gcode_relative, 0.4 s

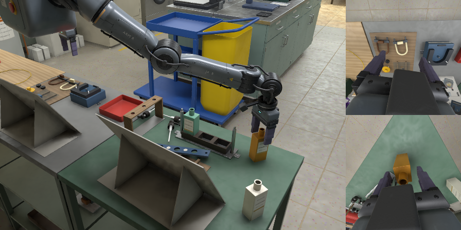R 454 -705 112, -1 0 -100, -39 -92 0, 72. L 263 381 208, 0 0 -100, 0 -100 0, 94. Base. Camera -417 -1161 782, 58 62 -53, 73 -69 -1

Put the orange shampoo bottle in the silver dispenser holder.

T1 G91 G1 X0.6 Y0.5 Z-26.5 A-0.1 B0.0 C0.0 S31.8
